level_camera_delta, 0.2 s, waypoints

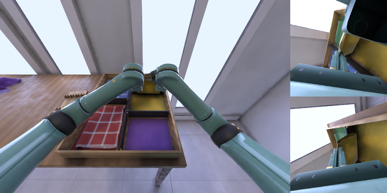R 72 306 474, -3 60 80, -4 80 -60, 3. L -37 304 471, 3 60 80, 4 80 -60, 3. Base. Head 0 42. Camera 449, 0 67 74, 100 0 0

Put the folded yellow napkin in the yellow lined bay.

R500512498500500500497 L500512499500500500497 B500500500 E501500
